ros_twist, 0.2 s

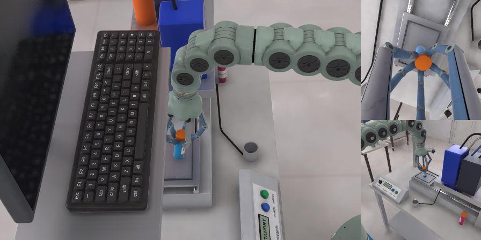R 479 -505 203, 8 -13 -99, -15 98 -14, 21, tips 0 -18 190, 23 -7 192, 11 15 190, -8 10 190, -12 -4 189. Camera 1037 238 1381, -39 -51 -76, -72 68 -9

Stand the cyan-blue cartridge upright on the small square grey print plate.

twist: {linear: {x: -0.006, y: 0.011, z: -0.008}, angular: {x: 0.06, y: 0.07, z: 0.00}}
gripper: {position: 0.006}
thumb: {thumb_x: 0.000, thumb_y: -0.007, thumb_z: 0.002}
index: {index_x: 0.000, index_y: 0.000, index_z: 0.000}
middle: {middle_x: 0.000, middle_y: -0.005, middle_z: -0.002}
ring: {ring_x: 0.000, ring_y: 0.006, ring_z: 0.005}
little: {little_x: -0.005, little_y: -0.005, little_z: 0.005}
